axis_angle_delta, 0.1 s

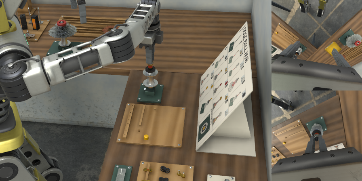R 533 -14 154, 0 0 -100, 64 77 0, 14. L 319 121 324, 0 0 -100, 0 100 0, 110. Base. Camera 1 -1300 1046, 28 75 -60, 93 -36 -3

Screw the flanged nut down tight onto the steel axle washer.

right position: 0.0 0.0 -0.1; rotation: 0.00 0.00 -1.00 28.0; gripper: 0.9
left position: 0.0 0.0 0.0
base: 0.0 0.0 0.0
